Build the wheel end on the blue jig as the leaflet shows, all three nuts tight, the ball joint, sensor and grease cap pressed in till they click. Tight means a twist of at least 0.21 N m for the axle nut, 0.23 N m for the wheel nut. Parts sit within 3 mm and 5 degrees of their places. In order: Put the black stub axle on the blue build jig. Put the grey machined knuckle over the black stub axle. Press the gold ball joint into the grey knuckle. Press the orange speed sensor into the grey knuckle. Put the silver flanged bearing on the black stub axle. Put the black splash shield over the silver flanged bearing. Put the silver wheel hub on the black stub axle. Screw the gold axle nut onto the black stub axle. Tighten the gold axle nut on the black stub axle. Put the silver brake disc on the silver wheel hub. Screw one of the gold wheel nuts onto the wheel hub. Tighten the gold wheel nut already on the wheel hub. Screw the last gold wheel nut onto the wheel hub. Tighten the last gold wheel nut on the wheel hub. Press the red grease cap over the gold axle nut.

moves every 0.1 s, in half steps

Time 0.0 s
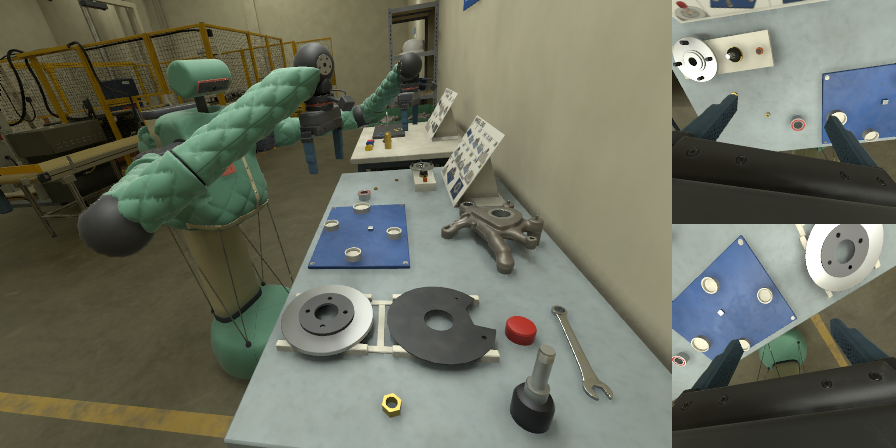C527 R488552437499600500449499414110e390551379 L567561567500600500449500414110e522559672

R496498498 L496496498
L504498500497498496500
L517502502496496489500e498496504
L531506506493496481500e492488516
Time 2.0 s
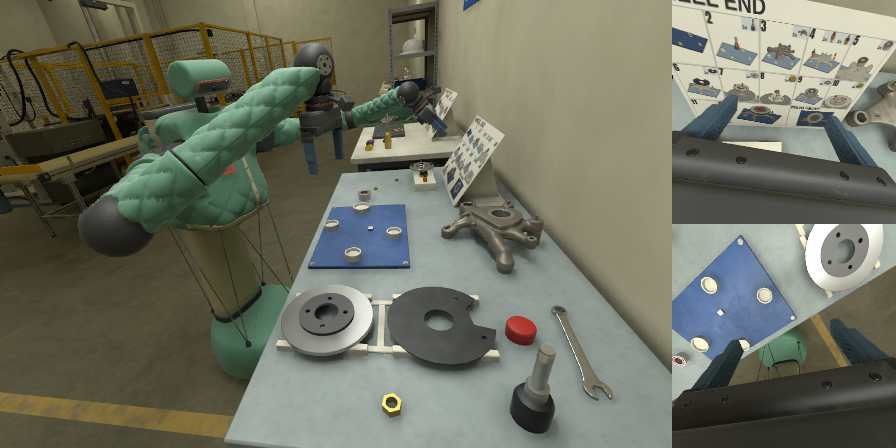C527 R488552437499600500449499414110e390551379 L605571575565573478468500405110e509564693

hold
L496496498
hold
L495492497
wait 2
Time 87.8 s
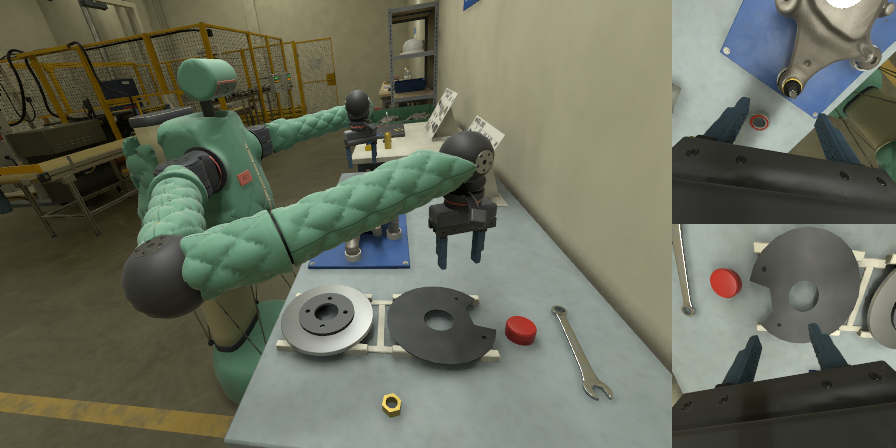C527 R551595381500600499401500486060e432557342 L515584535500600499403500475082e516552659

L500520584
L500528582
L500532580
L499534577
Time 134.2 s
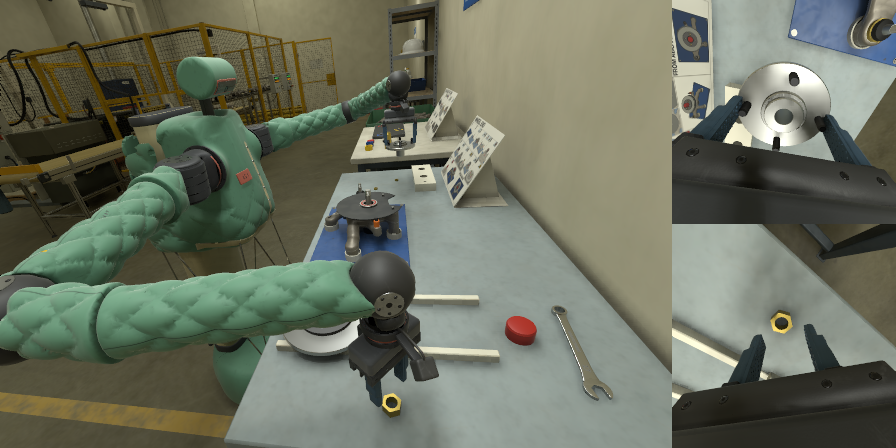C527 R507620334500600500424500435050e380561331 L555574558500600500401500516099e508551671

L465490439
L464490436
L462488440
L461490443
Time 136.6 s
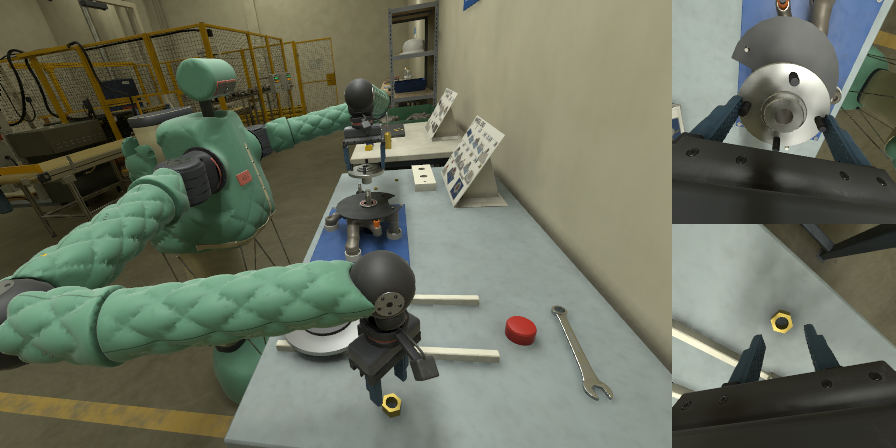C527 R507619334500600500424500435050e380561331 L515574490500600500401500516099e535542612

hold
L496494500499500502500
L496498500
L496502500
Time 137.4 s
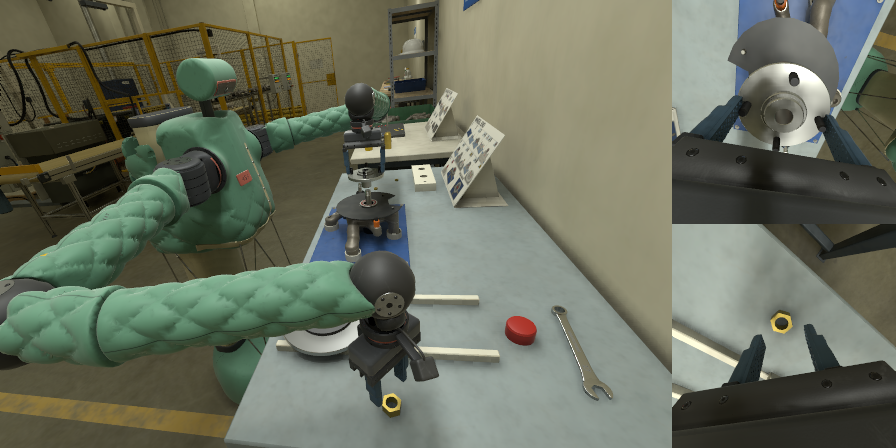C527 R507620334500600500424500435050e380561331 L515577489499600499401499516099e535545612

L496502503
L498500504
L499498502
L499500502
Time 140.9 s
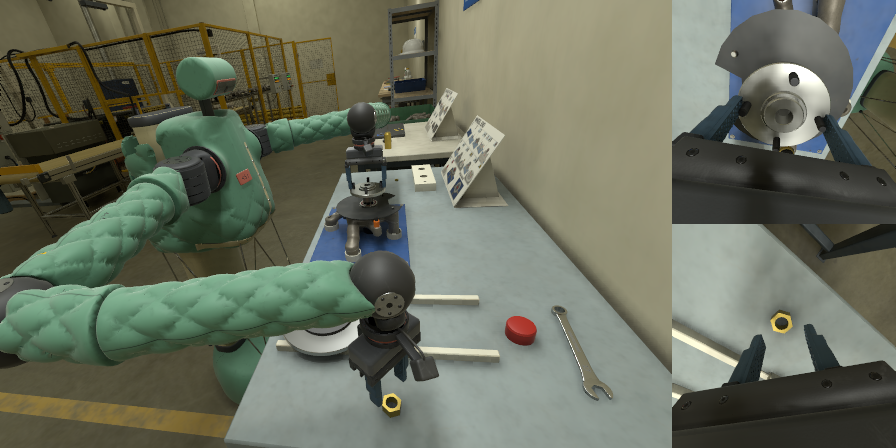C527 R507620334500600500424500435050e380561331 L515590489500600500401500516099e536552612

L496500503
L496500503
L496502503
L496502503
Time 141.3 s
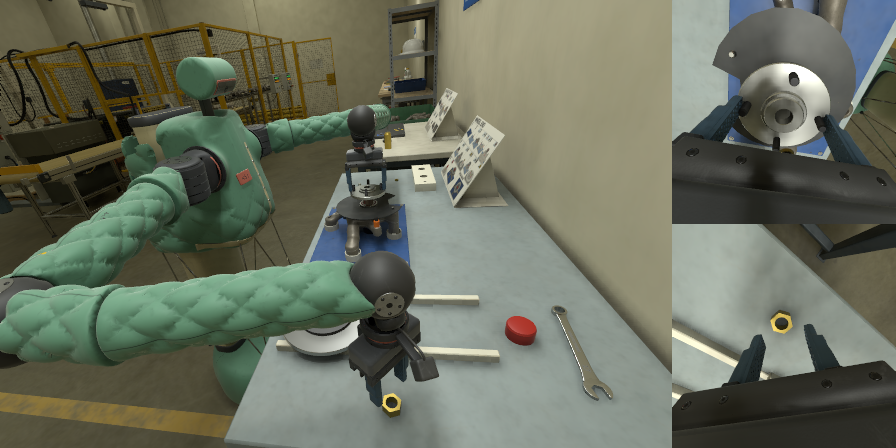C527 R507620334500600500424500435050e380561331 L515592489500600500401500516099e536553613

L496500503
L497500501
L497500501
L496500503
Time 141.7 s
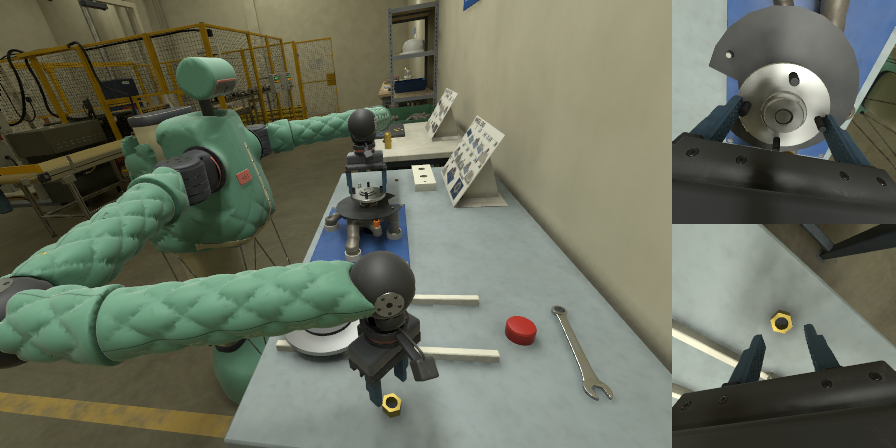C527 R507620334500600500424500435050e380561331 L515594489500600500401500516099e536554613

L496498503
L496498503
L496498503
L496500503
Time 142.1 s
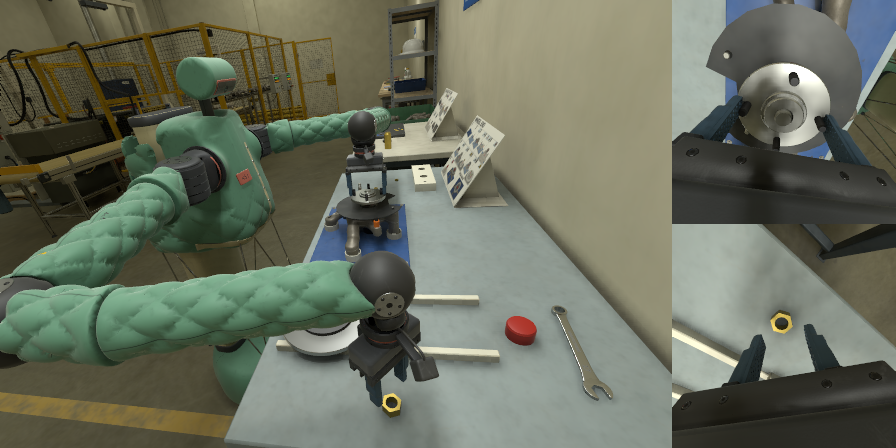C527 R507620334500600500424500435050e380561331 L515596489500600500401500516099e536555613

L496502503
L496502503
L496500503
L496498500
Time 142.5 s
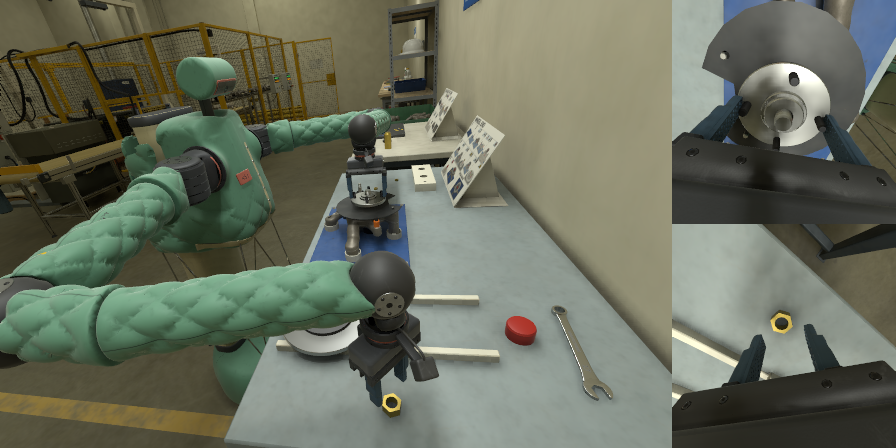C527 R507620334500600500424500435050e380561331 L515598489500600500401500516099e536557613

L496500500
L496500500
L499490502500500500500
L497490501
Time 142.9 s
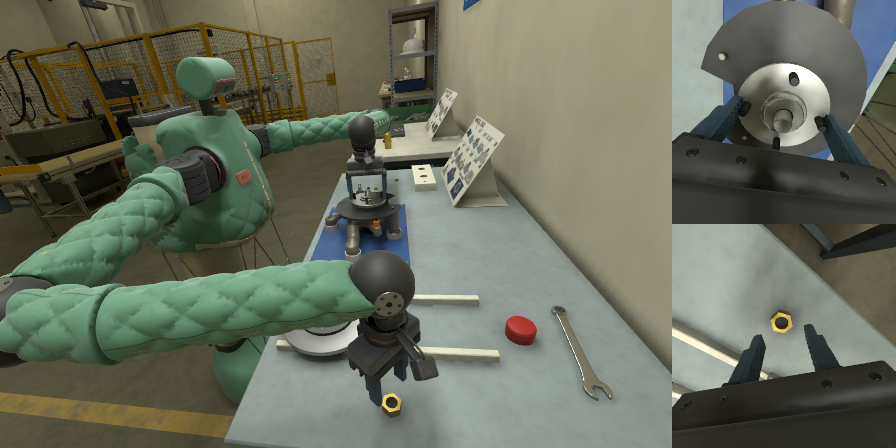C527 R507620334500600500424500435050e380560331 L515599489500600500401500516099e536557613

hold
hold
hold
hold
L496498503497500501514
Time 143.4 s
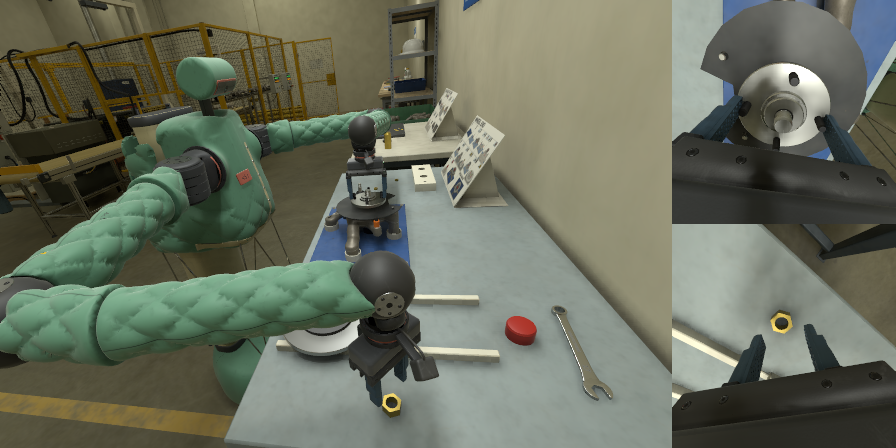C527 R507620334500600500424500435050e380561331 L515599489500600500401500516099e536557613

hold
hold
hold
L499498502
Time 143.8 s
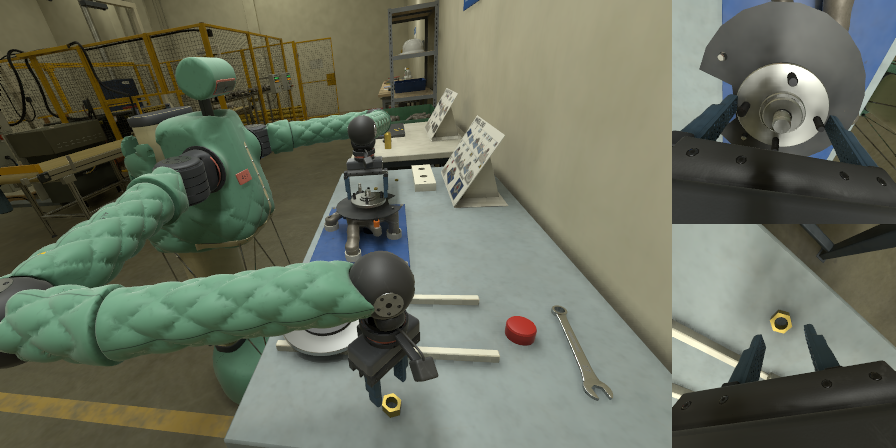C527 R507620334500600500424500435050e380561331 L515599489500600499401500516110e536558613

hold
hold
hold
hold
R499500502 L496476503
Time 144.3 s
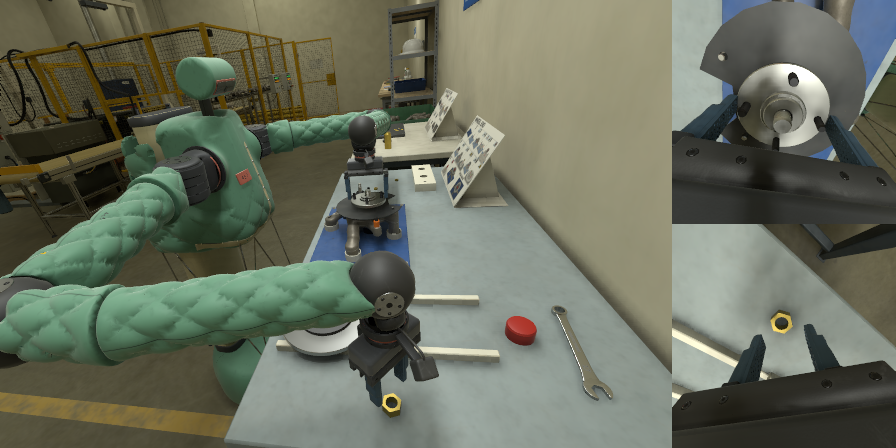C527 R507620334500600500424500435050e380561331 L515598489499600499401500516110e536558613

R501506503 L496452503
R501510503 L497434505
R502512501 L498432513
R502514501 L506448534500498500500
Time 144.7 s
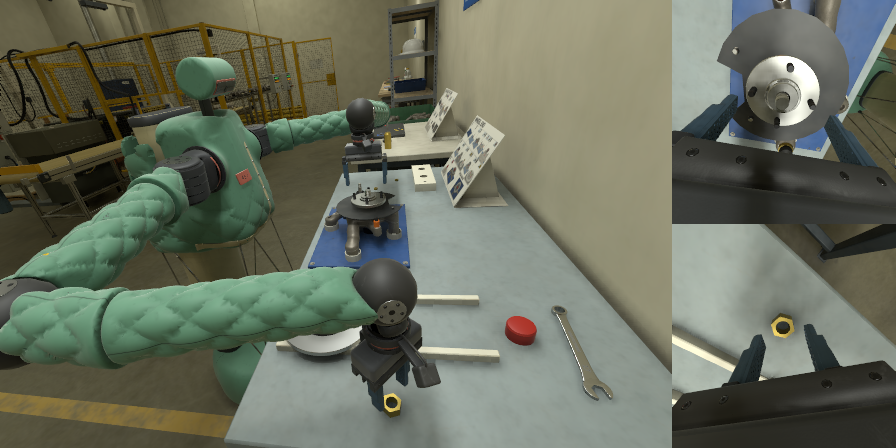C527 R508623334500600500424500435050e381561331 L515585491500600499401500516110e535552614

R501514503 L513472560502494501500
R500514504 L516488577500492500500e481498571
R498514504 L517494584500490500500
R497516501 L517496584500490500500
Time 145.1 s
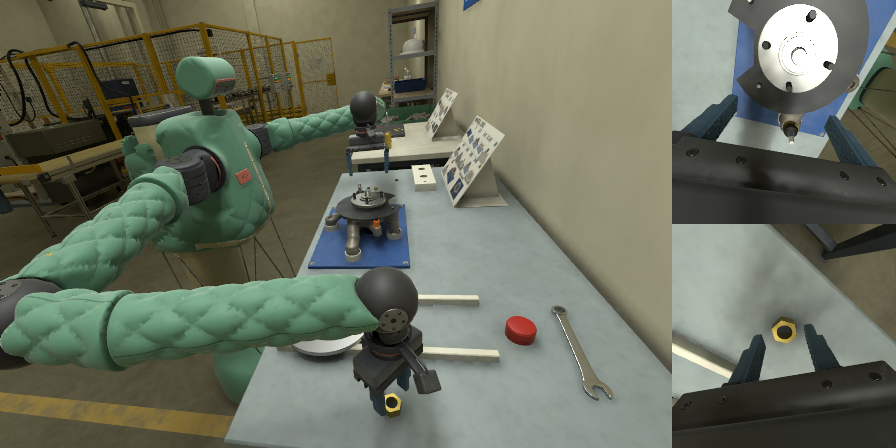C527 R508627334500600500424500435050e382562331 L519583507500600499400500510110e531550629

R498518499 L518496582500492500500
R499516502 L519496585502492501500
R500514504 L517496584502492501500
R498510504 L517498584501490498500
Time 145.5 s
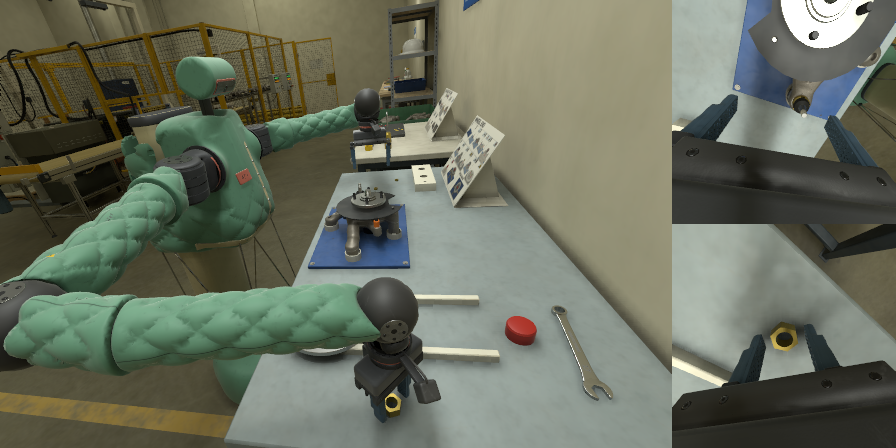C527 R508631334500600500424500435050e382563331 L523583525499600499400500503110e523552647

R497506501 L518498582501490498500e461504572
L518496582500492500500
L516496583502492501500
R499496502 L515496585502492501500
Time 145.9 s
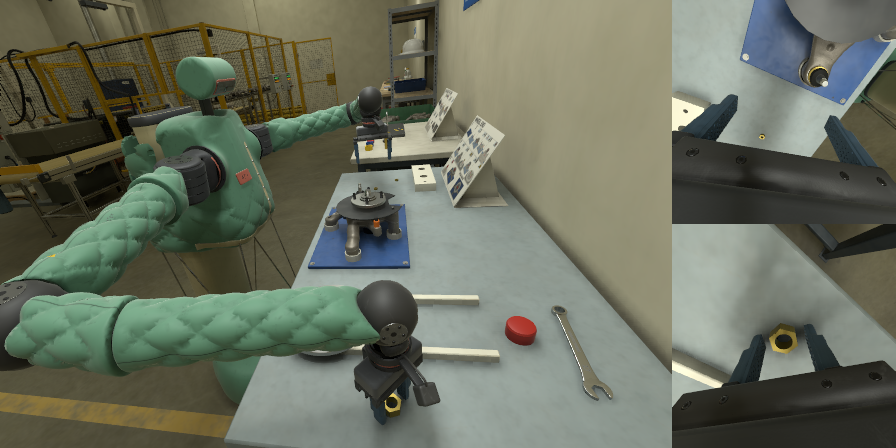C527 R508632334500600500424500435050e382563331 L527583543500600500400500497110e513553664

L515496580500492500500
L512496563500492500500
L507496541
L504496520501498498500
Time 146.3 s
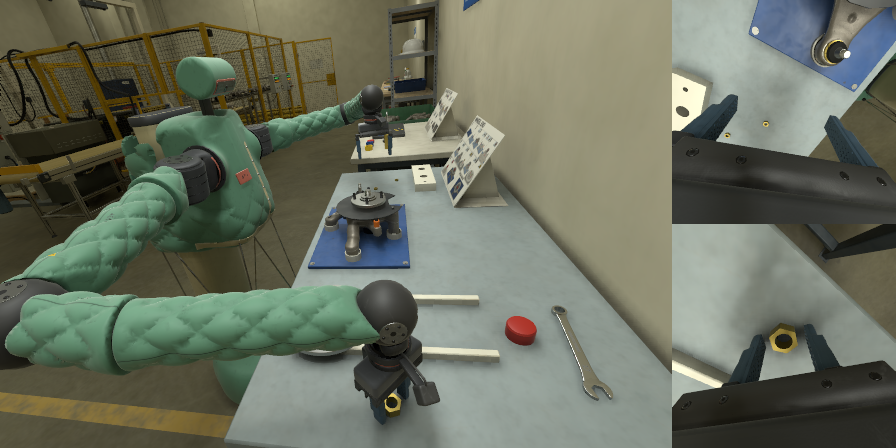C527 R508632334500600500424500435050e382563331 L530582554500600500400500493110e505554675

hold
hold
hold
hold
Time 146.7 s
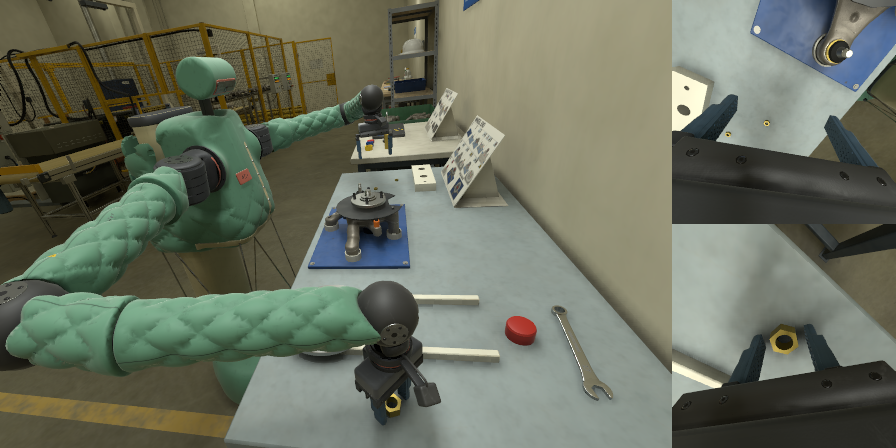C527 R508632334500600500424500435050e382563331 L530582554500600500400500492110e504554675

hold
hold
R499494502
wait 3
R498498504500500500460
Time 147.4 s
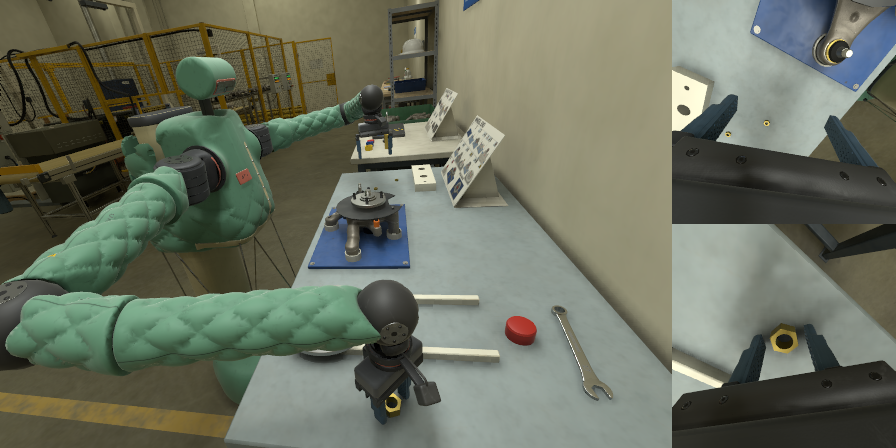C527 R508632334500600500424500435050e382563331 L530582554500600500400500492110e504554675

R496500505500500500460
R496498503500500500460
R497496501500500500469
R499496502
